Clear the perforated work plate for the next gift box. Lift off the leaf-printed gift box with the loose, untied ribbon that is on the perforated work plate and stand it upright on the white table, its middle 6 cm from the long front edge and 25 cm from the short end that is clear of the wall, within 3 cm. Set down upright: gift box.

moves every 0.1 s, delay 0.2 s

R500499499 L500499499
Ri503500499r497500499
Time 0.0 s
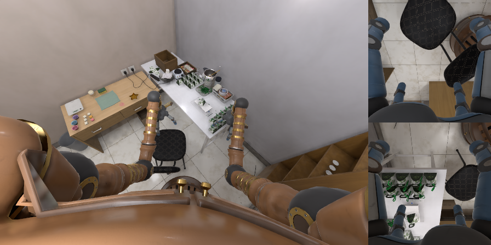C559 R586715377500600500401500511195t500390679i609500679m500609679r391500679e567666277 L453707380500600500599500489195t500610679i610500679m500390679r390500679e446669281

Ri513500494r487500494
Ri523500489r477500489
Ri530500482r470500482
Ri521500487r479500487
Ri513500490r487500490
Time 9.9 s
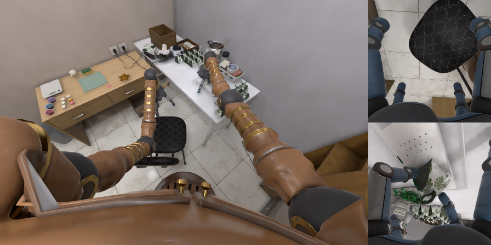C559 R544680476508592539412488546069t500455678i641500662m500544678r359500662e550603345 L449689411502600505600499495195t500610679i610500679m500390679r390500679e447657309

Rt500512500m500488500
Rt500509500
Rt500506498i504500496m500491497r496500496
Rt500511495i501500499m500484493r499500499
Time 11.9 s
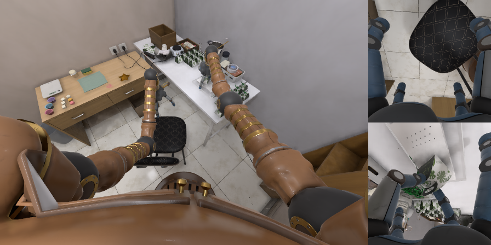C559 R545671475508592539412488546030t500476678i623500674m500525678r380500675e550605344 L449689411502600505600499495195t500610679i610500679m500390679r390500679e447657309

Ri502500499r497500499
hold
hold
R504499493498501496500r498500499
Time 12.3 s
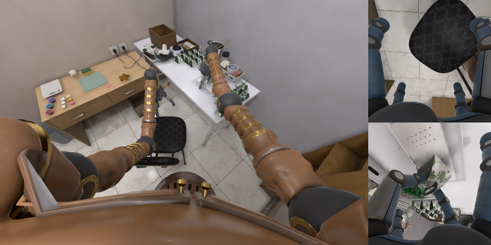C559 R545671475508592539412488546030t500476679i625500673m500526679r375500673e550606343 L449689411502600505600499495195t500610679i610500679m500390679r390500679e447657309

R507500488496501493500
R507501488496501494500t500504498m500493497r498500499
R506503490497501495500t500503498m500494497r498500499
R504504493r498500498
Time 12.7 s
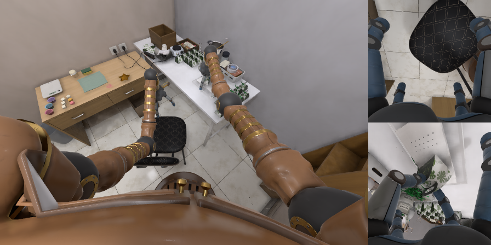C559 R546671473513592536412494547030t500476679i625500672m500526679r372500672e550606343 L449689411502600505600499495195t500610679i610500679m500390679r390500679e447657309

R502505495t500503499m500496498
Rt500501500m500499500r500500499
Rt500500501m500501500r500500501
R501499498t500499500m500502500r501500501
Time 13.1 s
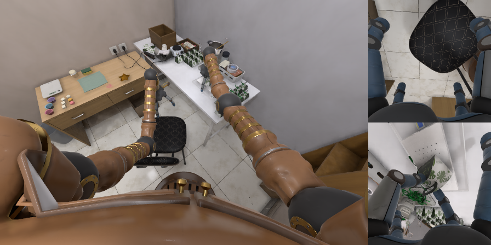C559 R548673470518593533412500548030t500475678i625500672m500525678r371500671e550607343 L449689411502600505600499495195t500610679i610500679m500390679r390500679e447657309

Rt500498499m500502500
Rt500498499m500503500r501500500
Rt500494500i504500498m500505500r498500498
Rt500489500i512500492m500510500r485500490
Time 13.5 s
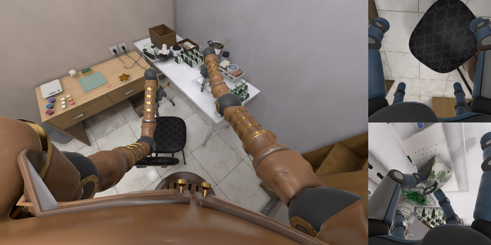C559 R548674470518593533412500548034t500474679i625500672m500528679r374500673e550607343 L449689411502600505600499495195t500610679i610500679m500390679r390500679e447657309

Rt500485500i515500490m500515500r486500490
Rt500485500i513500490m500515500r481500485
Ri509500493r487500490
Ri504500496r489500491
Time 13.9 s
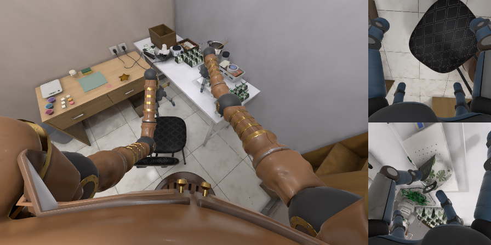C559 R548674470518593533412500548056t500462679i636500666m500537679r369500670e550607343 L449689411502600505600499495195t500610679i610500679m500390679r390500679e447657309

hold
Ri504500496r495500496
R500500498i503500497r495500496
R500505498i503500497r496500496
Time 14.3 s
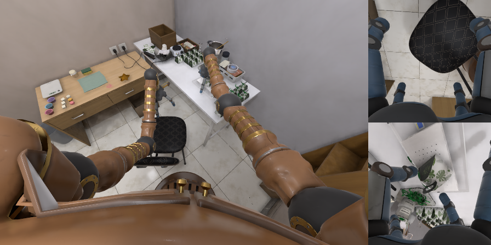C559 R548674470518593533412500548075t500453679i642500661m500547679r359500662e550607343 L449689411502600505600499495195t500610679i610500679m500390679r390500679e447657309

R501510498
R501512498i503500497r497500497
R501510498i503500497
Ri506500494
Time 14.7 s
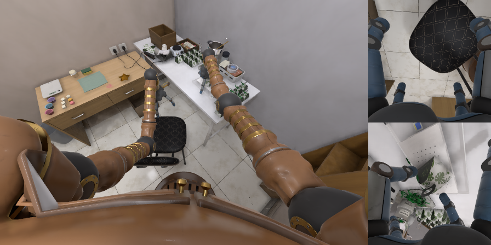C559 R548677470518593533412500548075t500452679i640500663m500547679r357500661e550606343 L449689411502600505600499495195t500610679i610500679m500390679r390500679e447657310

R501500497i507500494
hold
Ri505500496
Rt500503500i503500497m500498500r498500498
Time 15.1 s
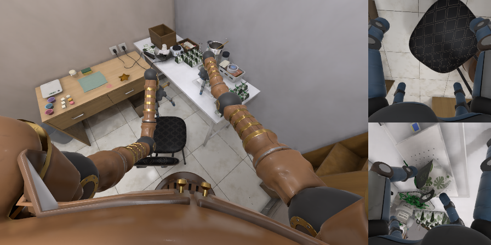C559 R548680471518593533412500548075t500452679i640500663m500547679r356500660e550605343 L449689411502600505600499495195t500610679i610500679m500390679r390500679e447657309

Rt500508500m500492500
Rt500512500i501500499m500488500
Rt500512500m500488500
Rt500512500m500488500
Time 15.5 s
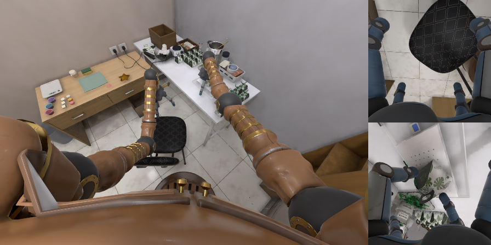C559 R548680471518593533412500548072t500454679i645500658m500546679r357500660e550606343 L449689411502600505600499495195t500610679i610500679m500390679r390500679e447657309

Rt500512500m500488500
Rt500512500m500488500
Rt500502498i499500501m500495497
Rt500505495i494500505m500489493r501500500
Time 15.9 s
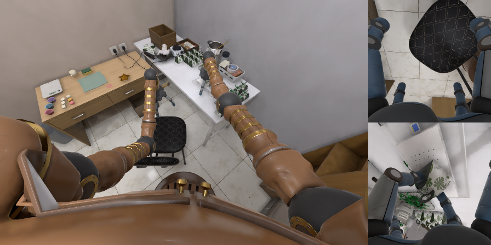C559 R548680471518593533412500548044t500469679i646500657m500533679r357500661e550606343 L449689411502600505600499495195t500610679i610500679m500390679r390500679e447657309

Rt500508493i493500506m500485490r505500504
Rt500509495i492500506m500487493r507500506
Rt500510496i492500506m500487495r506500504
R501497497i492500506r504500503
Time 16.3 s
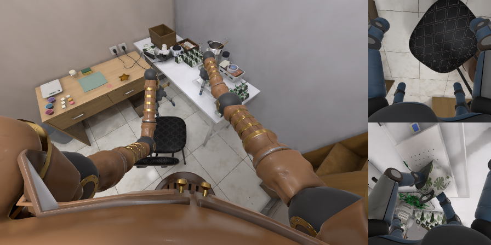C559 R548680471518593533412500548041t500470679i643500660m500531679r360500663e550606343 L449689411502600505600499495195t500610679i610500679m500390679r390500679e447657310

R501494497i492500505r504500503
R501490498i492500505m501486494r505500503
R500487498i492500505r502500501
R500484498i492500505r501500500
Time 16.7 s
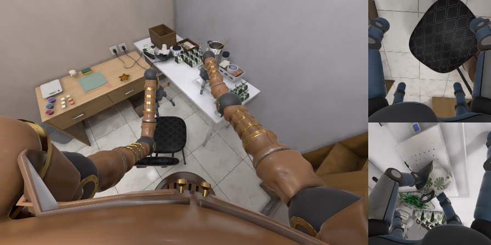C559 R548679470518593533412500548041t500471679i632500669m500531679r368500669e550606343 L449689411502600505600499495195t500610679i610500679m500390679r390500679e447657309

R501484497i491500505m500485494r503500502
R501485498i494500503r506500503
R501491498
Ri497500501
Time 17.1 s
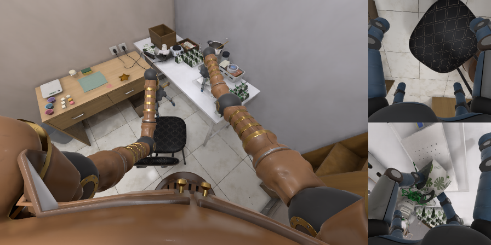C559 R548673470518593533412500548041t500471679i622500675m501531679r372500671e550607343 L449689411502600505600499495195t500610679i610500679m500390679r390500679e447657309

Rr504500502
Ri498500501m499486494r505500502
R500499496
R496499487r504500501
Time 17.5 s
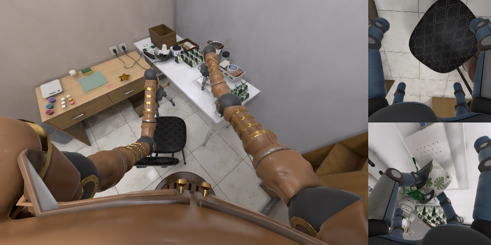C559 R548671471518593533412500548041t500471679i617500677m501531679r378500675e550606343 L449689411502600505600499495195t500610679i610500679m500390679r390500679e447657309

R491499475
R486499465
R483499459
R482502455
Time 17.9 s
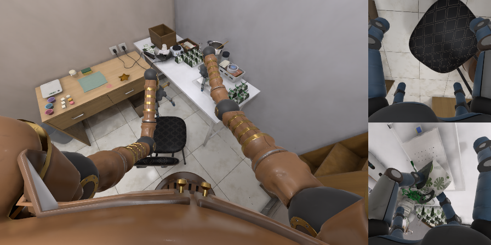C559 R547671467518593533412499548041t500471679i616500677m500531679r384500677e549615338 L449689410502600505600499495195t500610679i610500679m500390679r390500679e447657309

R481504452e491536469
R481512453e491533469
R484522459
R488527470
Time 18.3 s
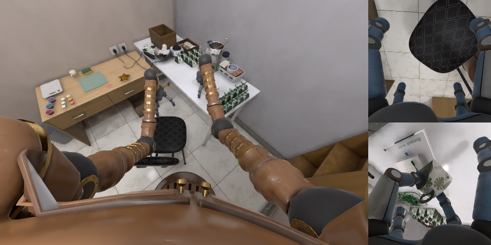C559 R540671449518592534412499548041t500471679i616500677m500531679r385500677e547635323 L449689411502600505600499495195t500610679i610500679m500390679r390500679e447657310

R493526481
R496521488
R498516492499500500500
R499509495
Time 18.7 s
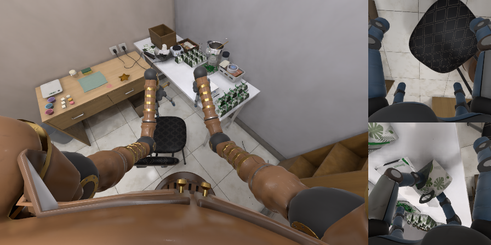C559 R533682432518592534412499548041t500471679i616500677m500531679r385500677e546646311 L449689411502600505600499495195t500610679i610500679m500390679r390500679e447657310

hold
hold
hold
hold
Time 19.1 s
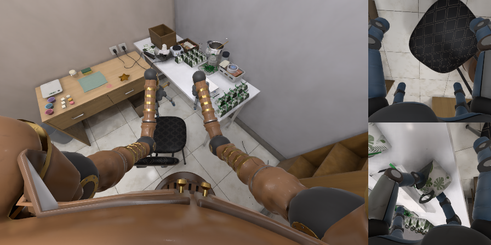C559 R533686430518593533412500548040t500471679i616500677m499531679r385500677e546648309 L449689411502600505600499495195t500610679i610500679m500390679r390500679e447657310

hold
R501500500
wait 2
Rt500509496m501487494
Rt500504499m500494498
Rt500499500m500501500
hold
Rt500498500m500502500
Rt500498500m500502500
Rt500496500i502500499m500504500r498500499
Rt500490499i516500491m500509499r486500493
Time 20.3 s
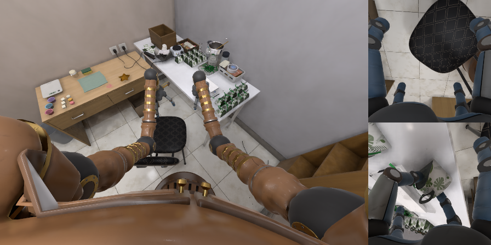C559 R533687431518593533412500548046t500468679i616500677m499533679r385500677e546648309 L449689411502600505600499495195t500610679i610500679m500390679r390500679e447657310

Rt500488500i517500491m501511500r483500491
Rt500492500i517500490m501508500r480500488
Ri514500489r483500488
Rr488500491
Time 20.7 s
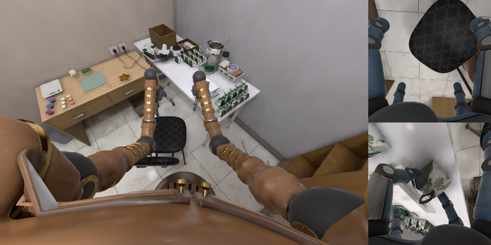C559 R533687431518593533412500548066t500457679i631500669m500543679r370500669e546648309 L449689411502600505600499495195t500610679i610500679m500390679r390500679e447657310

Rt500499500i508500493r493500494
R500493499t500494500i510500492m500506500
R500484499t500488500m500511500
R501473499500500501500t500484500i503500497m500516500r499500499
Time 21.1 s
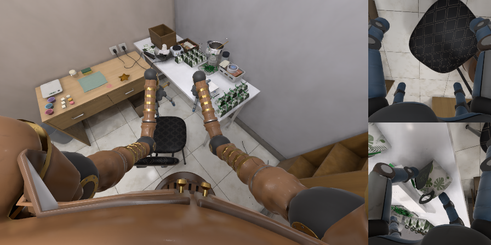C559 R533686430518593533412500548071t500455679i641500662m500545679r356500659e546648309 L449689411502600505600499495195t500610679i610500679m500390679r390500679e447657310

R502465498500499503500t500483500m500517500
R503461492500499506500t500487500m500515500
R505461483500499509500
R507467476500498511500
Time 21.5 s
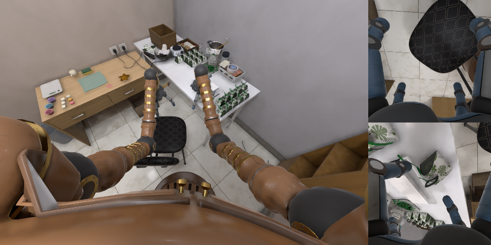C559 R533674430514593534412497547108t500435679i646500657m500563679r354500657e546646311 L450689411502600505600499495195t500610679i610500679m500390679r390500679e447657310

R509476472500498511500
R508483475500499509500
R507489481499499506500
R504494489499499503500
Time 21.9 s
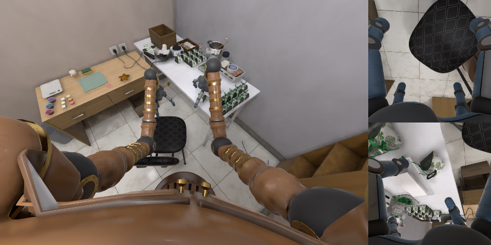C559 R535660420499594535412482545119t500431679i646500657m500570679r354500657e549649308 L449689411502600505600499495195t500610679i610500679m500390679r390500679e447657310

R502498495
hold
hold
hold
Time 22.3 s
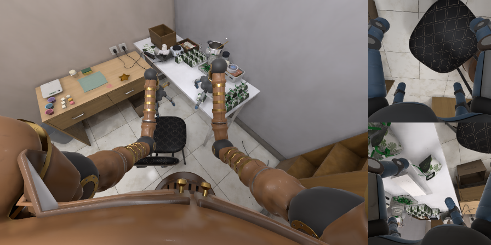C559 R537658416495594534413479544119t500431679i646500657m500570679r354500657e550651306 L449689411502600505600499495195t500610679i610500679m500390679r390500679e447657310

hold
hold
hold
hold
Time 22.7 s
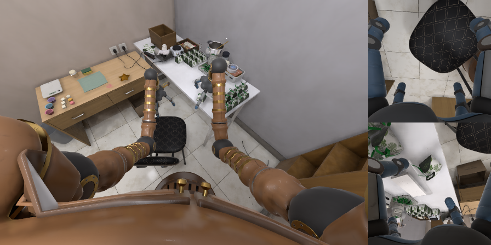C559 R537658416495594534413479544119t500431679i646500657m500570679r354500657e550651306 L449689411502600505600499495195t500610679i610500679m500390679r390500679e447657310

hold
hold
hold
